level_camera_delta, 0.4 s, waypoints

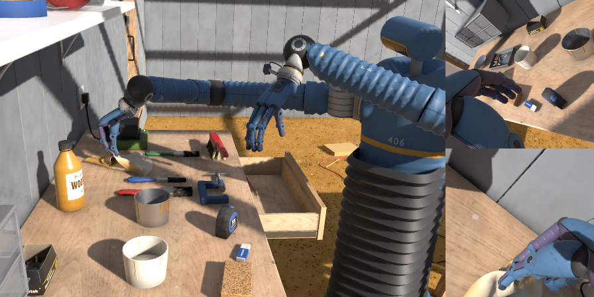R -348 516 1336, 1 100 0, -100 1 9, 0, tips 16 27 145, 16 42 143, 6 37 74, -9 35 58. L 128 355 1042, 0 100 0, 64 0 77, 116, tips 15 27 139, 23 -111 142, 6 -111 142, -10 -112 137. Camera 742, 1 35 94, 100 -3 0

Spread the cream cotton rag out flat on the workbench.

R460500445500474501501t501532496i506471482m500500495r500500500 L500500500500500500500
